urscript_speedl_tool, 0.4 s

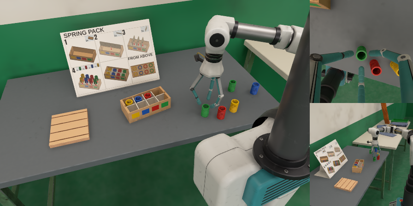R 190 637 708, 0 100 0, 100 0 8, 42, tips 0 -27 199, 24 14 199, -24 14 199. Base. Camera 713, -2 67 74, 100 3 0

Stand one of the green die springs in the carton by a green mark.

speedl(in_tool([-0.001, -0.001, 0.037, 0.00, 0.00, 0.00]), a=5)
rq_move(194)
set_thumb([0.000, 0.000, 0.000])
set_index([0.000, 0.000, 0.000])
set_middle([0.000, 0.000, 0.000])
set_base([0.000, 0.000, 0.000])
